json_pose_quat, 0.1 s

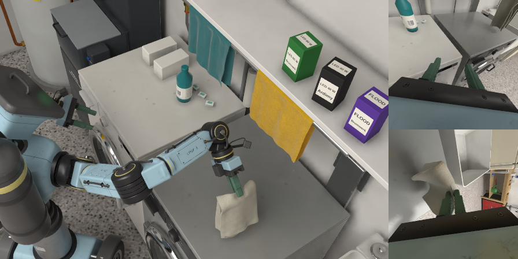R 24 -766 236, -49 -50 -71, -49 -51 70, 8. L 270 -170 147, 17 -88 -45, -99 -15 -7, 58. Camera -727 -746 1422, 63 11 -77, 21 -98 3
{"right": {"position": [0.024, -0.766, 0.236], "rotation": [0.351, 0.857, -0.348, -0.146], "gripper": 0.008}, "left": {"position": [0.270, -0.170, 0.147], "rotation": [0.320, 0.633, -0.568, 0.417], "gripper": 0.058}}

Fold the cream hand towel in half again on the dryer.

{"right": {"position": [0.025, -0.766, 0.237], "rotation": [0.353, 0.856, -0.348, -0.146], "gripper": 0.005}}
